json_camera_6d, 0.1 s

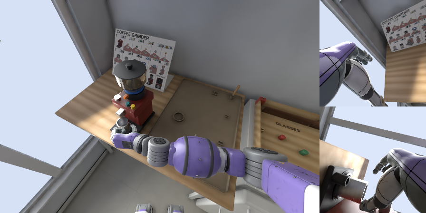R -157 100 543, -29 -40 87, -95 25 -20, 47, tips 16 4 124, 15 88 125, 6 43 74, -10 40 65. L -441 -127 297, 0 53 85, -3 85 -53, 96, tips 15 12 123, 21 -106 124, 4 -106 125, -13 -107 122. Base. Head 1 51. Camera 580, 0 -63 -78
{"right": {"position": [-0.157, 0.100, 0.543], "rotation": [0.134, 0.882, 0.453, -0.947, 0.249, -0.203], "gripper": 0.047, "thumb": [0.016, 0.004, 0.124], "index": [0.015, 0.088, 0.125], "middle": [0.006, 0.043, 0.074], "ring": [-0.010, 0.040, 0.065]}, "left": {"position": [-0.441, -0.127, 0.297], "rotation": [1.000, 0.021, -0.015, -0.026, 0.846, -0.533], "gripper": 0.096, "thumb": [0.015, 0.012, 0.123], "index": [0.021, -0.106, 0.124], "middle": [0.004, -0.106, 0.125], "ring": [-0.013, -0.107, 0.122]}, "base": [0.000, 0.000, 0.000], "head": [0.023, 0.892]}

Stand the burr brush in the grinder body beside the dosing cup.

{"right": {"position": [-0.156, 0.093, 0.525], "rotation": [0.135, 0.881, 0.453, -0.947, 0.249, -0.202], "gripper": 0.047, "thumb": [0.015, 0.004, 0.124], "index": [0.015, 0.089, 0.125], "middle": [0.006, 0.043, 0.073], "ring": [-0.010, 0.040, 0.065]}, "left": {"position": [-0.441, -0.127, 0.297], "rotation": [1.000, 0.021, -0.015, -0.026, 0.846, -0.533], "gripper": 0.096, "thumb": [0.015, 0.012, 0.123], "index": [0.021, -0.106, 0.124], "middle": [0.004, -0.106, 0.125], "ring": [-0.013, -0.107, 0.122]}, "base": [0.000, 0.000, 0.000], "head": [0.023, 0.892]}
